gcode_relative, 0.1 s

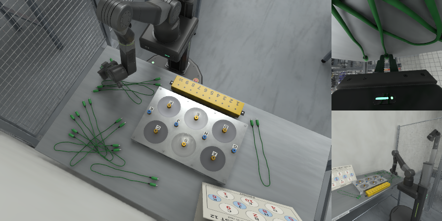R 400 -231 17, -28 -71 -64, 93 -37 0, 12. Base. Camera 909 418 1195, -34 -17 -93, -44 90 0

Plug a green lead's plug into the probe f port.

G91 G1 X-0.1 Y0.7 Z3.3 A0.0 B0.0 C0.0 S0.0
